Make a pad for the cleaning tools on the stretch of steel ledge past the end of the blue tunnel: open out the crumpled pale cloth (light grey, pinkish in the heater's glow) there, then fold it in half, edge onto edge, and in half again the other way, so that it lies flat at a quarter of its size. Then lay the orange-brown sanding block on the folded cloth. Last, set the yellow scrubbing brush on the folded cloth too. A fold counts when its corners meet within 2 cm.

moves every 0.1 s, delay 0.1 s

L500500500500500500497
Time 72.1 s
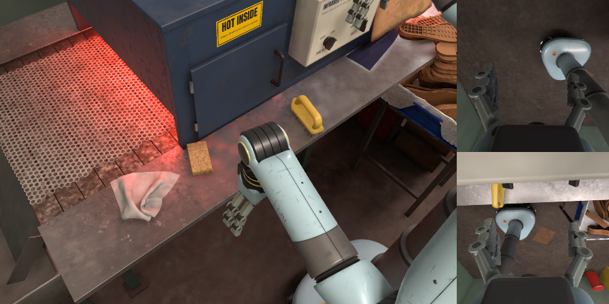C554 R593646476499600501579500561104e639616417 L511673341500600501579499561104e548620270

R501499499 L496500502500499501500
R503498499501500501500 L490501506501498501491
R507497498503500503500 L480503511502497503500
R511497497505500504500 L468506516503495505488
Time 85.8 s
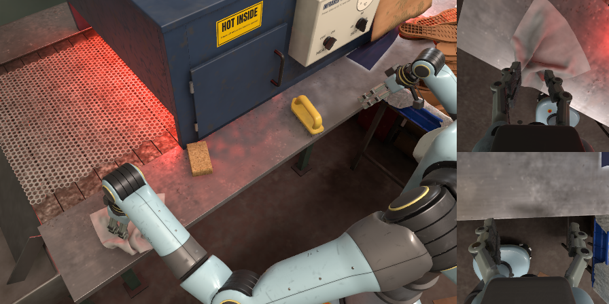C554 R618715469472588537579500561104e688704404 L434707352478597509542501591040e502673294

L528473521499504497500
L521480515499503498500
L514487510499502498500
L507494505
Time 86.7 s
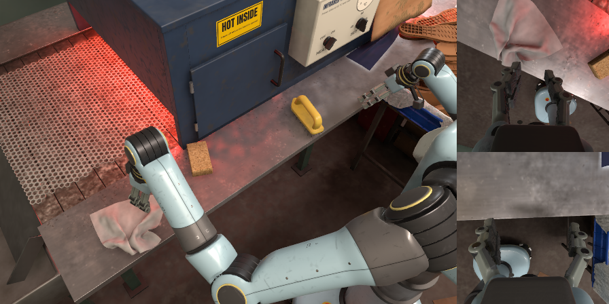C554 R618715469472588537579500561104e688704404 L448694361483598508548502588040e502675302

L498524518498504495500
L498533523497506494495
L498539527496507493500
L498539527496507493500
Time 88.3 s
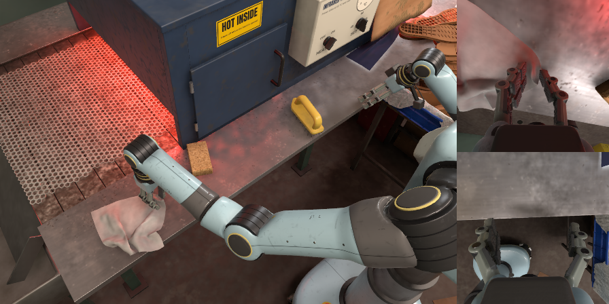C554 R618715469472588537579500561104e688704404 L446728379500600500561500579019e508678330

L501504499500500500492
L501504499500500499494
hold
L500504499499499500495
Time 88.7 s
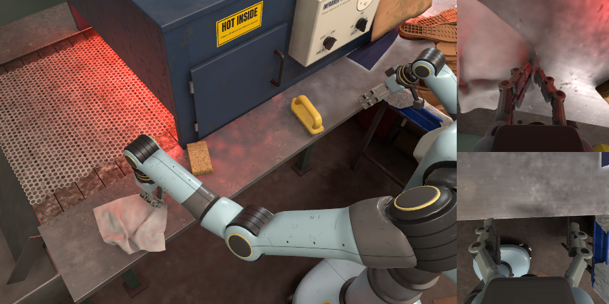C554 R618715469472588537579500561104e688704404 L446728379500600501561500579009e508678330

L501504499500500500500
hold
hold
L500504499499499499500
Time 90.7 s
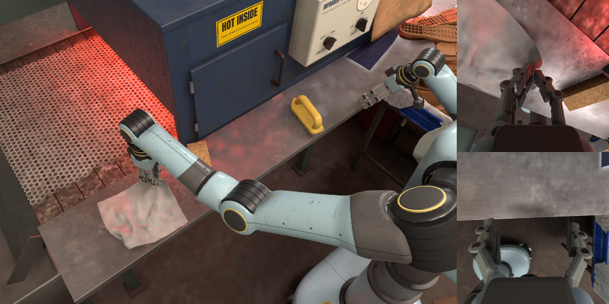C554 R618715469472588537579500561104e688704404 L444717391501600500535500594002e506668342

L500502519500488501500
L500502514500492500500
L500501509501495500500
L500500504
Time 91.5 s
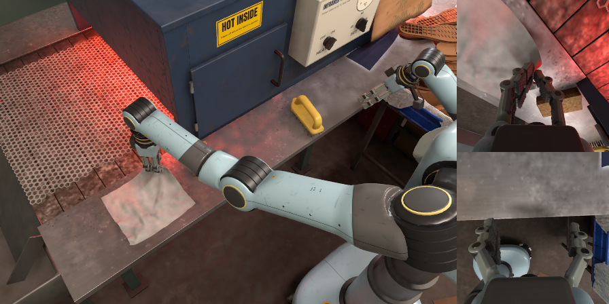C554 R618715469472588537579500561104e688704404 L444718400500600500517500599002e506661350

hold
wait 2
L500500500
L500503501500500501500
L501507502500500503500
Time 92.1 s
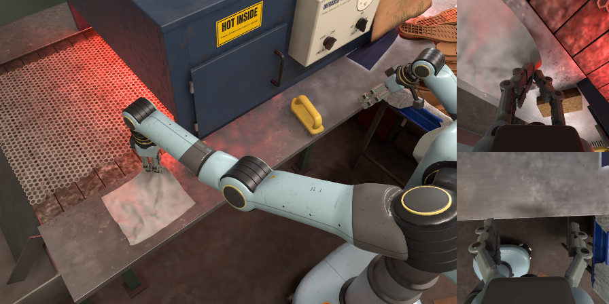C554 R618715469472588537579500561104e688704404 L444718400500600500517500599002e506661350

L502513504501500505500
L502518505501500506500
L501518505501500506500
L501515505501500504500
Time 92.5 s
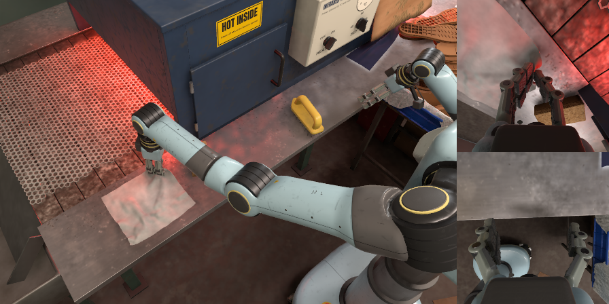C554 R618715469472588537579500561104e688704404 L445725402493600501517500599002e509666349

L501510503500500502500
L501506502500500501506
L501504502
L501503503500500500512
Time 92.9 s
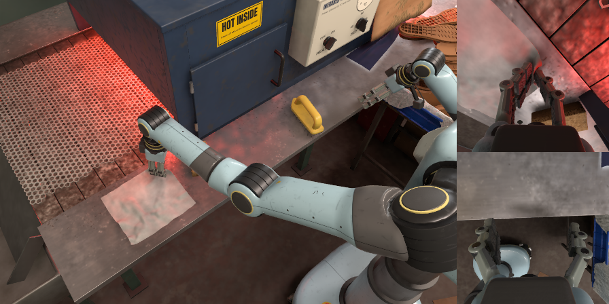C554 R618715469472588537579500561104e688704404 L445728403490599502517500599007e511668350

L501503504
L501502504500500500510
L502502504
L501503504500500500508
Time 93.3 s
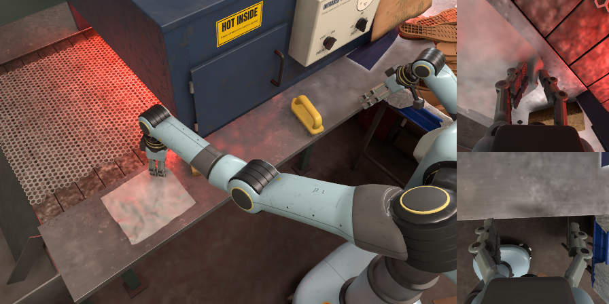C554 R618715469472588537579500561104e688704404 L445728405490599502517500599024e511666351

L501503504
L501503503
L501503502
L501503502
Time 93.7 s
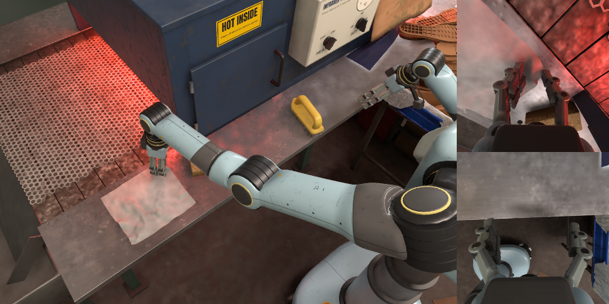C554 R618715469472588537579500561104e688704404 L445728407490599501517500599031e511665353

hold
L501503500500500500504
hold
hold
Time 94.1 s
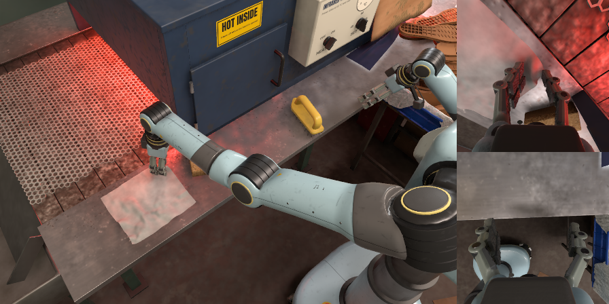C554 R618715469472588537579500561104e688704404 L445728407490599501517500599034e511664354

L500503499501500500496
hold
hold
hold
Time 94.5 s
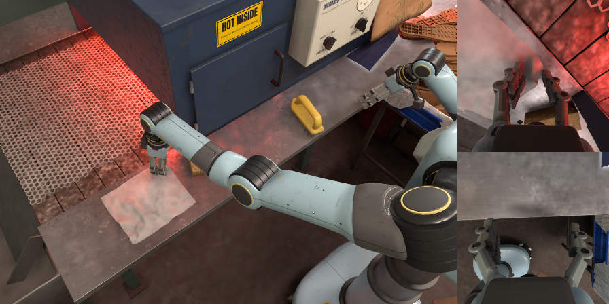C554 R618715469472588537579500561104e688704404 L445728407490599502517500599031e511665353

L501497499
L501491498
R500499500 L499481496500501500500
L498474493499503499503
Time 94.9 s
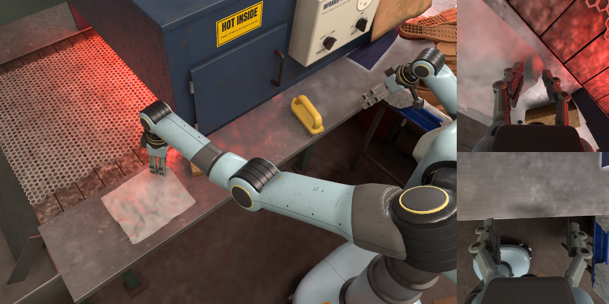C554 R618715469472588537579500561104e688704404 L446725406490599502517500599033e511666352

L497474487499508499500
L497479482499513498505
L496483478499517497500
L495484476499519497500
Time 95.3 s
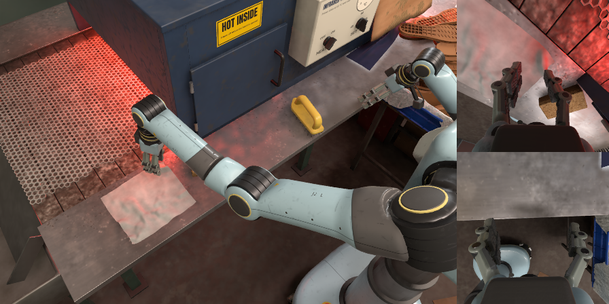C554 R618715469472588537579500561104e688704404 L444715400492600502531501595038e509668348

L495485475498519497500
L496486475498519497505
L496485476499519497500
L495485476499518497500
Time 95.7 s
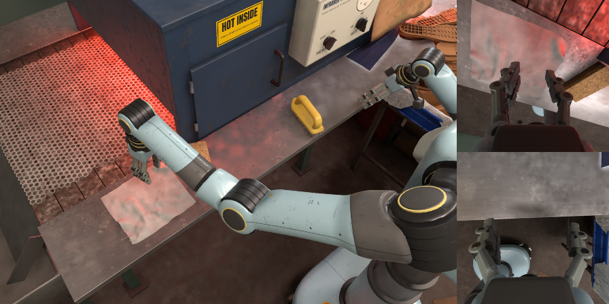C554 R618715469472588537579500561104e688704404 L442709390496600502557501582043e506669341

L495485476498518497500
L496487478498517498500
L498490484499512498500
L499494489499507499505
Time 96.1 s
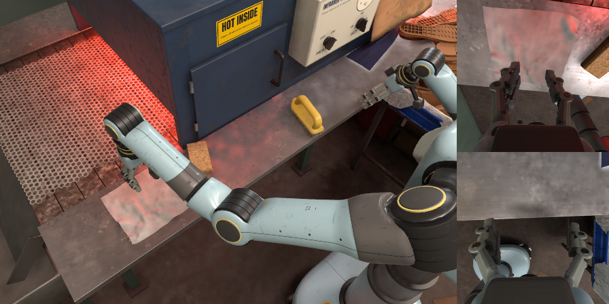C554 R618715469472588537579500561104e688704404 L440703380499600501576500565043e502668334

L499496495500504499500
hold
hold
hold
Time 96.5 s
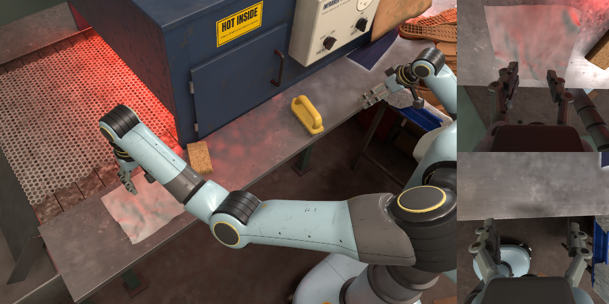C554 R618715469472588537579500561104e688704404 L440702378500600500579499561048e501667332

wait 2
L500506500500500500503
L499515500500500500503
L498526501499500500503
L497534501500500501494
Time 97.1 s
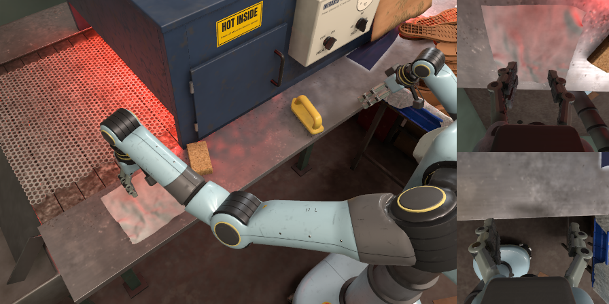C554 R618715469472588537579500561104e688704404 L439706378501600500579499561051e501668332

L498538502
L498537502500500500500
L499531501
L499524500
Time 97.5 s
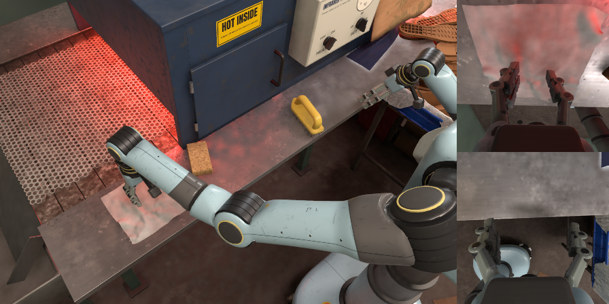C554 R618715469472588537579500561104e688704404 L438722379501600500579499561045e503670334

L500517500
L500511500
L500505500500501501497
L501504500500501500490
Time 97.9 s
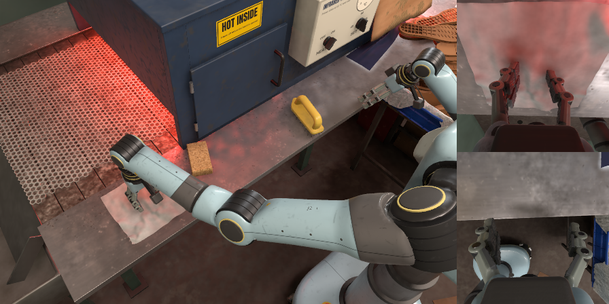C554 R618715469472588537579500561104e688704404 L438728379500600500579500561045e504670335

L501505500500500500500
L500505499500499500490
hold
L501505499499500499490
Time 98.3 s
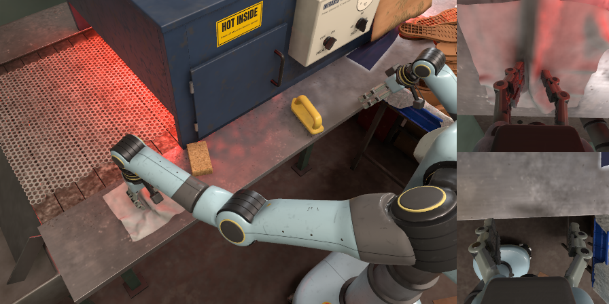C554 R618715469472588537579500561104e688704404 L438728380500600501579500561029e504670335

hold
L501505499500500500490
L501505499500500500500
L501505499499500499493
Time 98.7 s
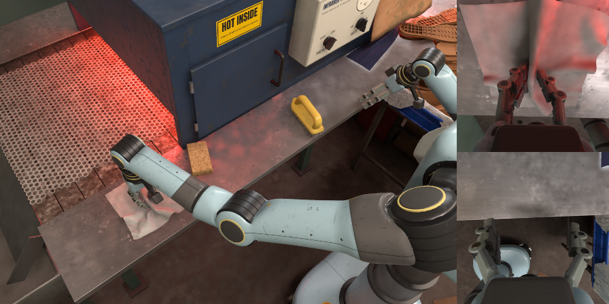C554 R618715469472588537579500561104e688704404 L438728380499600501580500561013e504670335

hold
hold
L501504499500500500495
hold
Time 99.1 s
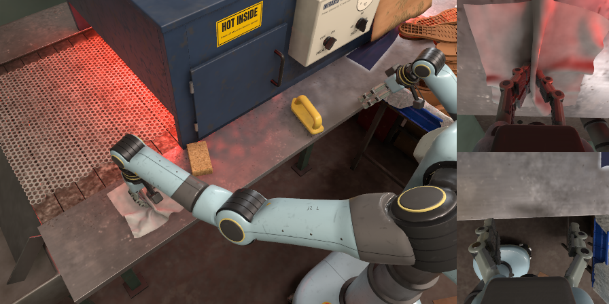C554 R618715469472588537579500561104e688704404 L438728380500600500580500561003e504670335

hold
hold
hold
hold
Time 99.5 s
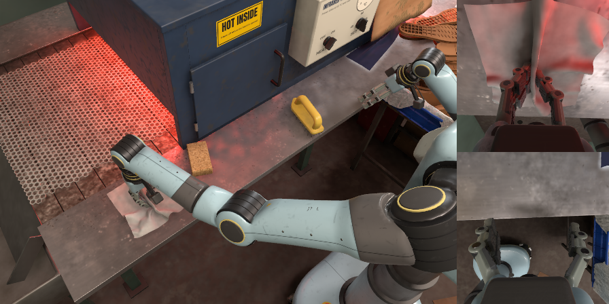C554 R618715469472588537579500561104e688704404 L438728380500600500580500561002e504670335

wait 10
L501501499
L501498499
L501491499
L500484500
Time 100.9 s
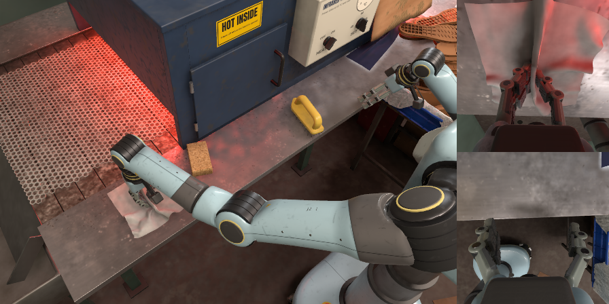C554 R618715469472588537579500561104e688704404 L438728379500600500580500561002e504670335

L500481500
L500481500
L500482500
L500483500
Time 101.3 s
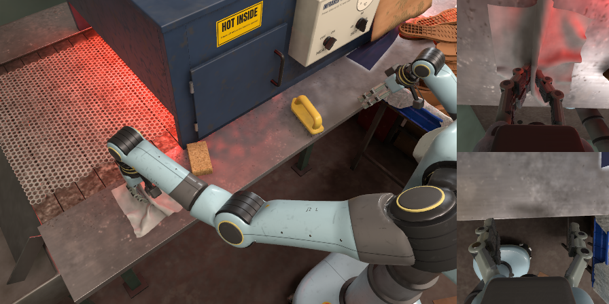C554 R618715469472588537579500561104e688704404 L438720379500600500580500560002e503670334

L500488499
L500492499
hold
hold
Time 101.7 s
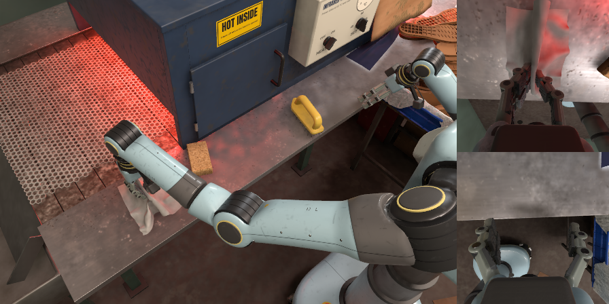C554 R618715469472588537579500561104e688704404 L438715379500600500580500560002e503669334

hold
hold
hold
L500502501
L499506502
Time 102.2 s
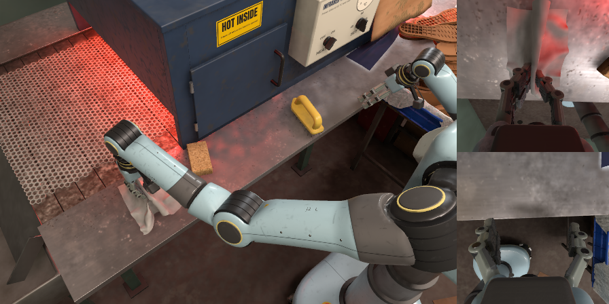C554 R618715469472588537579500561104e688704404 L438715379500600500580500561002e503669334

L498511502
L498516502
L498518503
L498518504
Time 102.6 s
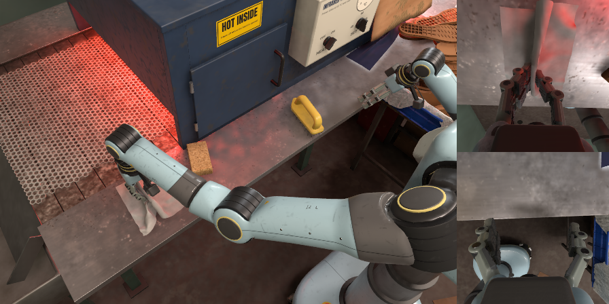C554 R618715469472588537579500561104e688704404 L437721380500600500580500561002e503668335

L498516503
L498513502
L499510501
L500506500500500500515
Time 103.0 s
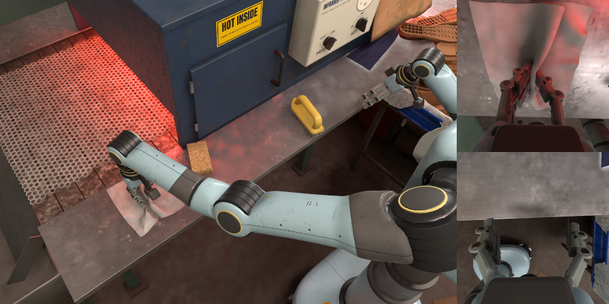C554 R618715469472588537579500561104e688704404 L436728382500600500580500561002e503666338

L500503500500500500507
L500503500500500500516
hold
L501503499500500500523
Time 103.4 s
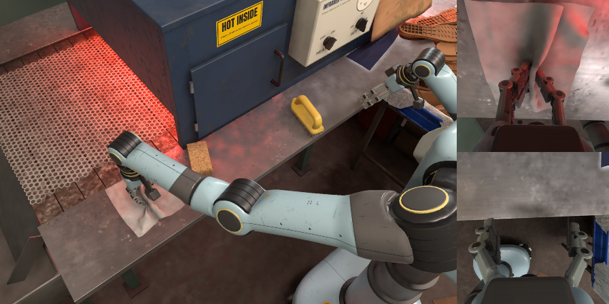C554 R618715469472588537579500561104e688704404 L436728382500600500580500561010e503666339

hold
L501504499500500499516
L501504499
L501504499500500500514
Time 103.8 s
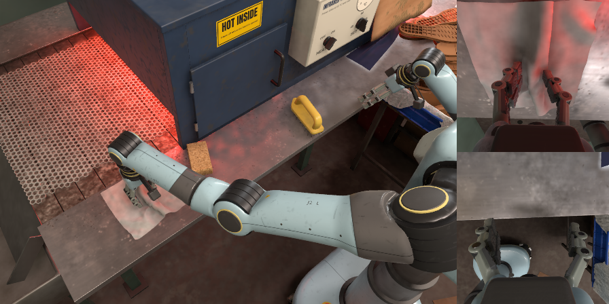C554 R618715469472588537579500561104e688704404 L436728382500600500580500561041e503666339

hold
L501504499499500499507
hold
hold
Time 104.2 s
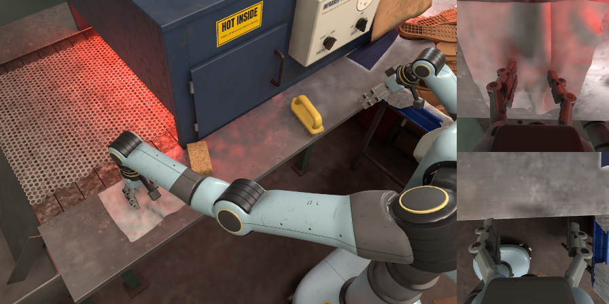C554 R618715469472588537579500561104e688704404 L436728382500600500580500561054e503666339

hold
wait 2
L501499498
L502493498500500500503
L503482496
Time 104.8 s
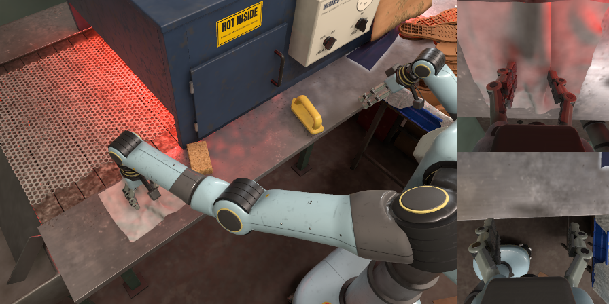C554 R618715469472588537579500561104e688704404 L436728382500600500580500561055e503666339

L505474493500500500510
L507471490
L510472488500500499505
L509478489
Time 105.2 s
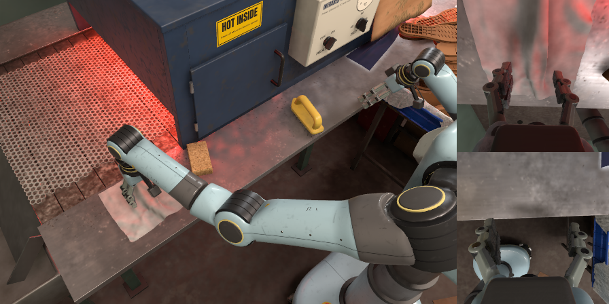C554 R618715469472588537579500561104e688704404 L438719379499600500580501561066e503670333

L506485493
L503493496
hold
hold
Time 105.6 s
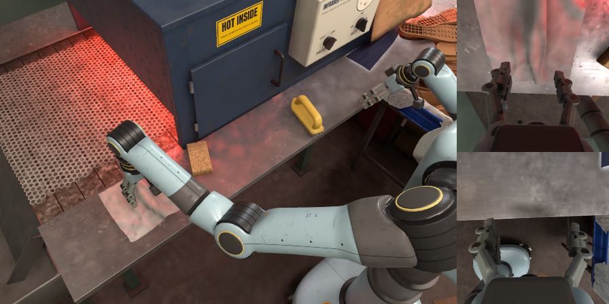C554 R618715469472588537579500561104e688704404 L441712376500600500580500561070e503672329

hold
L498505502
L496513503
L494522503
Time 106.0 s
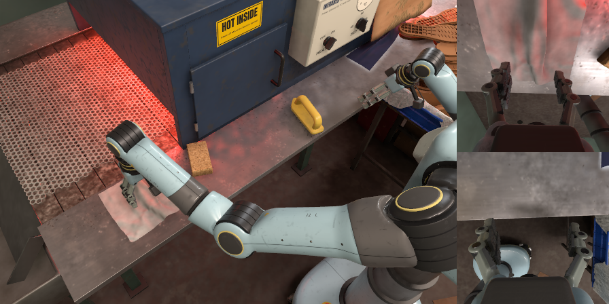C554 R618715469472588537579500561104e688704404 L440713376500600500580500561070e503672330

L493528503
L495528503
L497524502
L499517500
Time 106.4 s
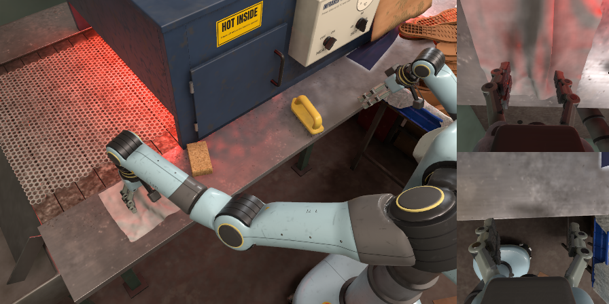C554 R618715469472588537579500561104e688704404 L438724377501600500580500561070e503670333

L500511499500500501497
L500506500
L500504500500500500490
L500504499500500500490
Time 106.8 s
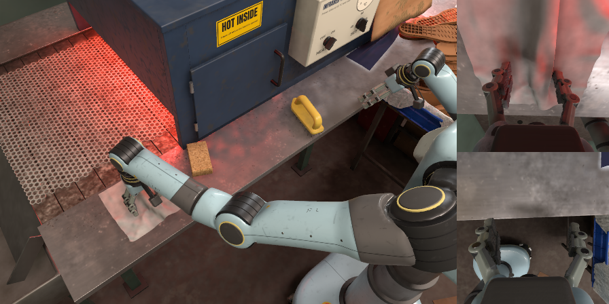C554 R618715469472588537579500561104e688704404 L437728378500600500580500561067e504670334

L501504499500500500490
L501505499500500500490
L501505499499500499490
L501505498499500499490
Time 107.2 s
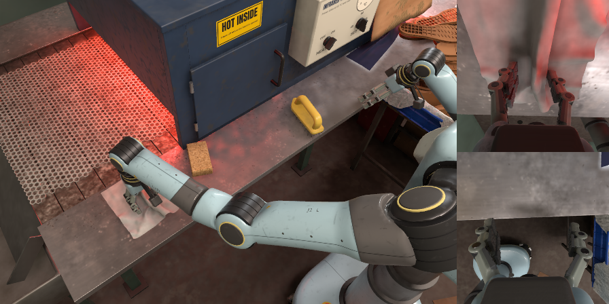C554 R618715469472588537579500561104e688704404 L437728378500600501580500560048e504671334

L501505499500500500490
L501505499500500500490
L501505498499500499490
L501505499499500499490
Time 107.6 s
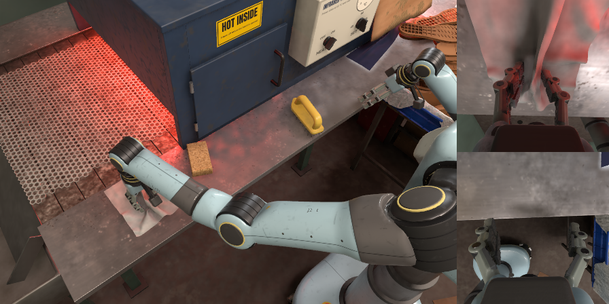C554 R618715469472588537579500561104e688704404 L437728378500600501580500560028e504671333

L501505499499499500490
L501505499500500500491
L501504499500501499493
L501504499499500499495
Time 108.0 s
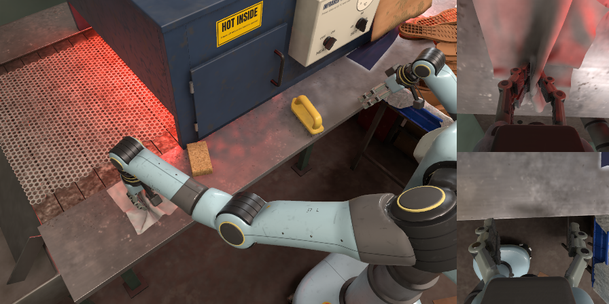C554 R618715469472588537579500561104e688704404 L437728378499600501580500561009e504671334

L501504499
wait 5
L501502499
L501499499
L501494499
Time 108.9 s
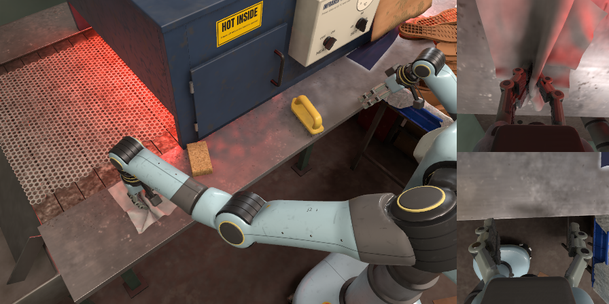C554 R618715469472588537579500561104e688704404 L437728378500600500580500561002e504670334

L501488499
L500485500
L500484500
L500484500
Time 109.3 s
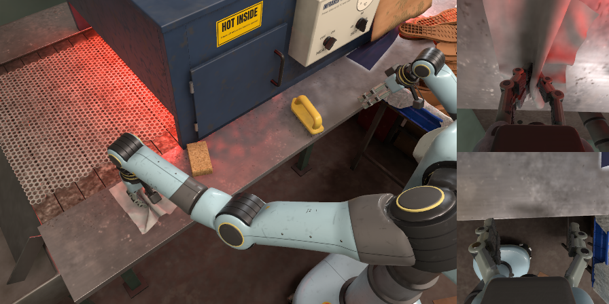C554 R618715469472588537579500561104e688704404 L438724378500600500580500561002e503670333

L500486499
L500490500
L500494500
hold
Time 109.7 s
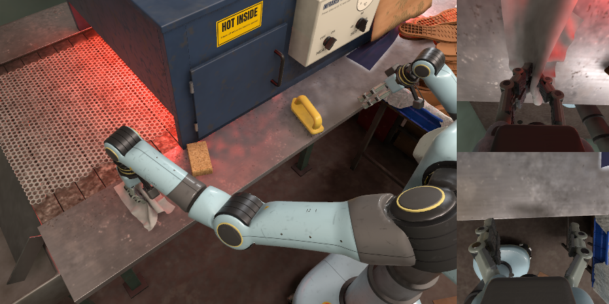C554 R618715469472588537579500561104e688704404 L437718377500600500580500561002e503669333

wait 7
L500499500
hold
L500502500
L500506500
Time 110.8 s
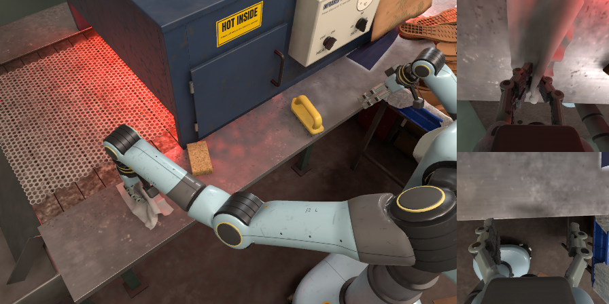C554 R618715469472588537579500561104e688704404 L437718378500600500580500561002e503669333

L499512501
L498516501
L498516501
L499515500
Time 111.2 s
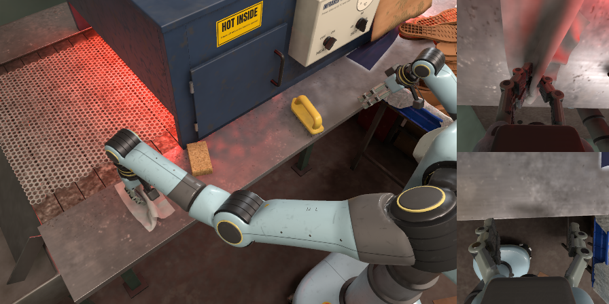C554 R618715469472588537579500561104e688704404 L437723378501600500580500560002e503669334

L499513500
L499510500501500501506
L500505500
L501503500500500500514
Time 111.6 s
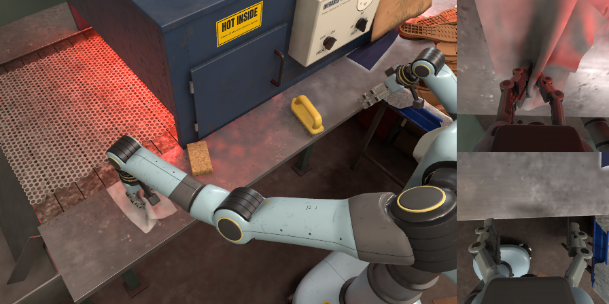C554 R618715469472588537579500561104e688704404 L436728378500600500580500561005e503669335

hold
L500503500500500500519
L501504499
L501504499500500499521
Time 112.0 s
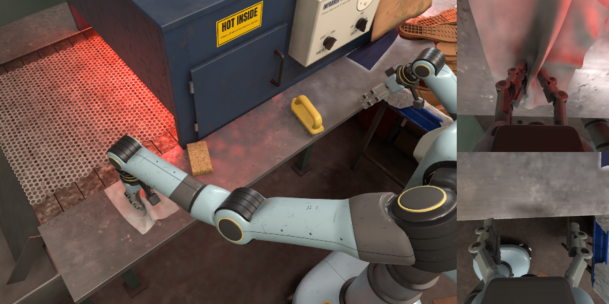C554 R618715469472588537579500561104e688704404 L436728379500600500580500561025e503669335

hold
L501504499500500500520
L501504499
L501504499499500499517
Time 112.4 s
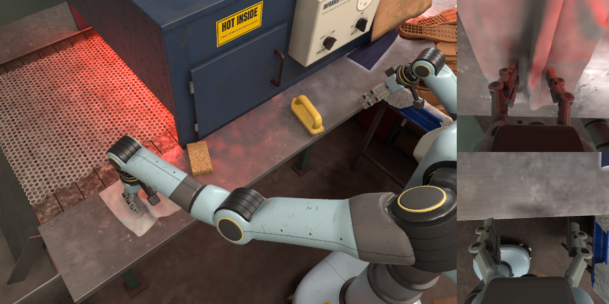C554 R618715469472588537579500561104e688704404 L436728378500600501580500561052e503669335

hold
L501504500500500500514
hold
L501503499500500500507
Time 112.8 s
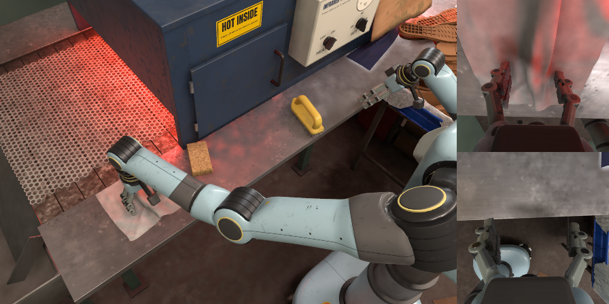C554 R618715469472588537579500561104e688704404 L436729379500600500580500561075e503669335

L501503499
L501502498
L502502494
L504502490
